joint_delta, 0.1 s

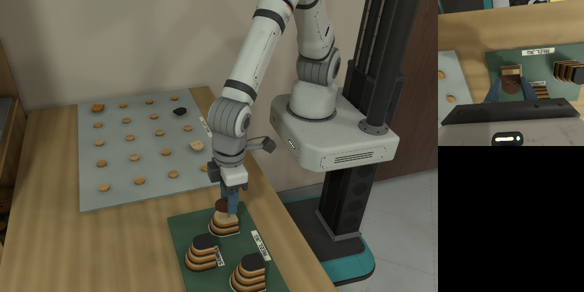R joints -44 33 100 0 47 41, 448 380 92, -1 0 -100, -5 100 0, 41. Torso joints 455. Base. Camera 630 1005 709, -20 -79 -58, -97 25 0

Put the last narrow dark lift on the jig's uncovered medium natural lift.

R500508504500486500490 B500500500
